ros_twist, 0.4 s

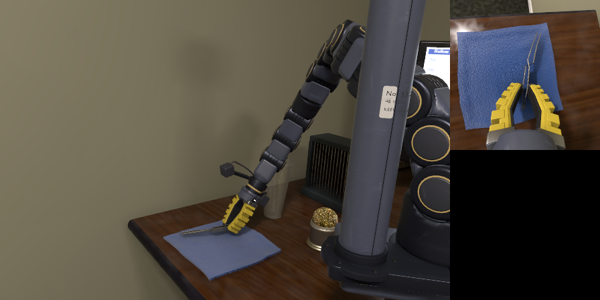R 303 311 33, -29 47 -83, 84 55 1, 8. Camera -459 189 429, 94 18 -28, 19 -98 3

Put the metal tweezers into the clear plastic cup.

twist: {linear: {x: 0.001, y: -0.001, z: 0.044}, angular: {x: 0.00, y: 0.00, z: 0.00}}
gripper: {position: 0.004}
